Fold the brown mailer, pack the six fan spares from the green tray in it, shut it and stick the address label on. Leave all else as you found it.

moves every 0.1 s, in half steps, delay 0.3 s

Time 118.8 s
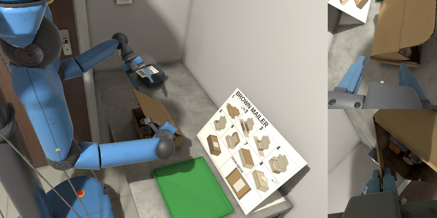C542 R519697452505543590447577466009e440658377 L494681499549579464415536462066e402658478

L547486404519500515507
L550488404518502512500
L536498414515502510500
L511518431510502507500
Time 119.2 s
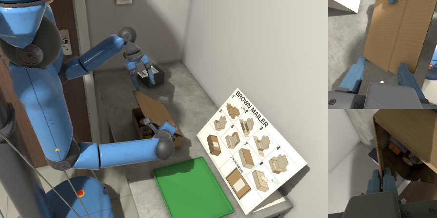C542 R518697452505543590447578466009e440658377 L499674481534592482412525458063e412657479

L490532453507502504500
L482534476
L484536492498500499505
L489542498
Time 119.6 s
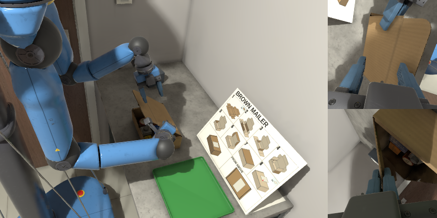C542 R519697452505543590447578466009e440658377 L504675464528596493410523462063e417657476

R502500501494498501500 L491546499500500500497
L492550497503500495500
R501500498 L499548502504500491493
L508544505503498488500
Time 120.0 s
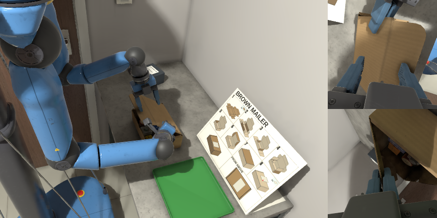C542 R518697452505543590448578466009e440658377 L501683461527596493410523462068e411657476

L518538509504498486494
L522532510506498483500
R495506497497498493500 L518528509508498484500
R489516495501498479500 L502532504507498485500
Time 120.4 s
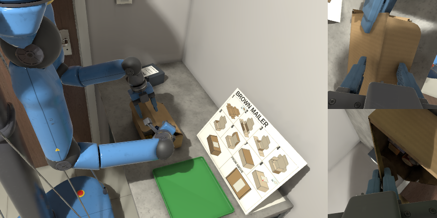C542 R518697452505543590448578466009e440658377 L502692461534594495413529461056e405658477

R484524495506498473500 L494530498505498484497
R484526495506498473500 L489526498505498484500
R486526496503498473500 L489524498504498486493
R489526498503498473500 L491522499503498488500
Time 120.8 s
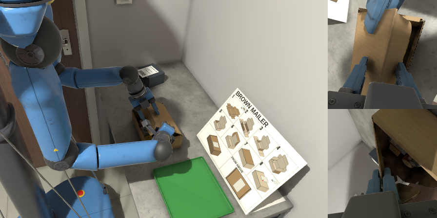C542 R518699451510539592456584469009e436658376 L504699462544590500417541461054e399658478

R494520498500498481500 L492518497504498491500
R496512500497498491500
hold
hold
